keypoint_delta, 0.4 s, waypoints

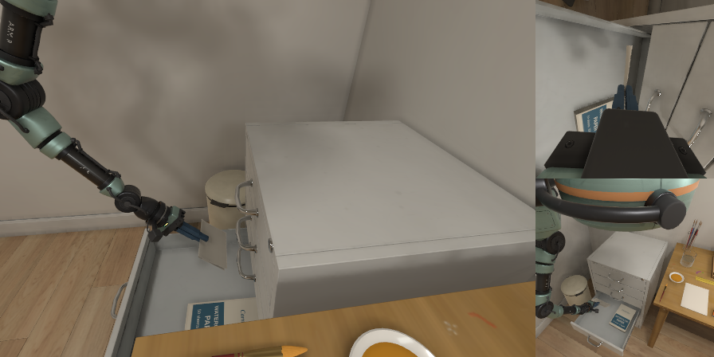R -168 600 528, 70 71 11, 70 -70 11, 2. Camera 1028, 3 57 82, 100 -5 0

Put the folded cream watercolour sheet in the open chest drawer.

R501561500502497500496503499
